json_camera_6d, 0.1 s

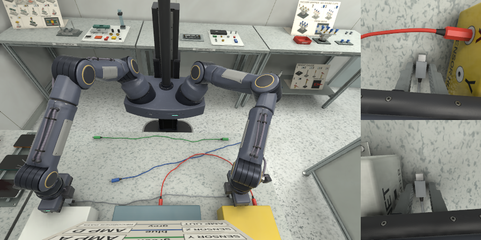R -418 300 601, -15 66 74, -5 -75 66, 26. L 208 299 640, 8 65 76, 4 76 -65, 26. Base. Camera 1490, 5 -63 -77
{"right": {"position": [-0.418, 0.300, 0.601], "rotation": [-0.987, -0.061, -0.147, -0.051, -0.750, 0.659], "gripper": 0.026}, "left": {"position": [0.208, 0.299, 0.640], "rotation": [0.996, -0.083, -0.033, 0.042, 0.756, -0.653], "gripper": 0.026}, "base": [0.000, 0.000, 0.000]}

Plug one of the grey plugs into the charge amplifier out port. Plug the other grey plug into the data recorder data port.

{"right": {"position": [-0.418, 0.300, 0.601], "rotation": [-0.987, -0.061, -0.147, -0.052, -0.750, 0.660], "gripper": 0.003}, "left": {"position": [0.208, 0.299, 0.640], "rotation": [0.996, -0.082, -0.033, 0.041, 0.756, -0.653], "gripper": 0.003}, "base": [0.000, 0.000, 0.000]}
